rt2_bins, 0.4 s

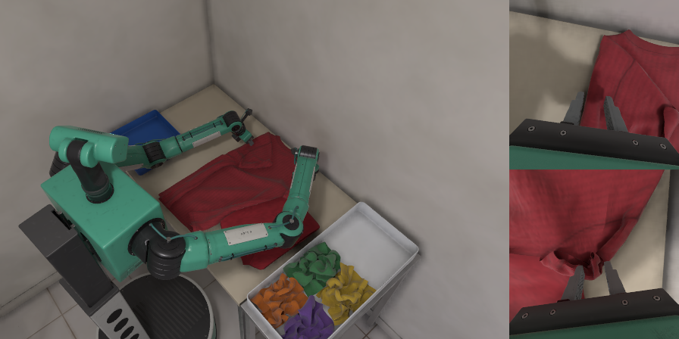R 757 -262 77, 0 0 -100, 99 -14 0, 34. L 817 114 41, 42 -6 -91, -14 -99 0, 34. Base. Camera -163 -810 1543, 46 41 -79, 67 -74 0

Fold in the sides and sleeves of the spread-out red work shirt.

0 128 128 128 128 128 128 175 128 129 128 128 128 128 175 128 128 128
